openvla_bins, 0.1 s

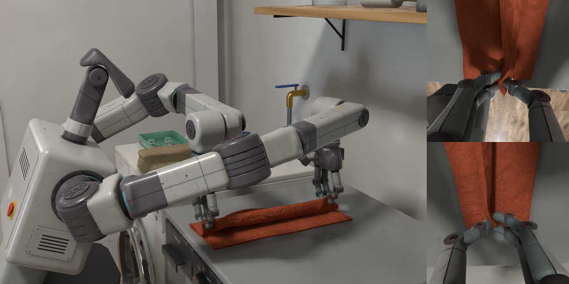R 304 149 1425, 3 96 28, -39 -24 89, 0, tips 0 -15 143, 12 0 145, -12 -1 145. L -17 192 1295, 2 96 28, 40 25 -88, 0, tips 0 15 144, 12 -1 146, -12 -1 146. Camera 578, -2 -96 -27

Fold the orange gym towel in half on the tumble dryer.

129 131 128 128 128 128 0 128 128 128 128 128 128 128 128 128 128 132 127 128 128 129 0 128 128 128 128 128 128 128 128 128
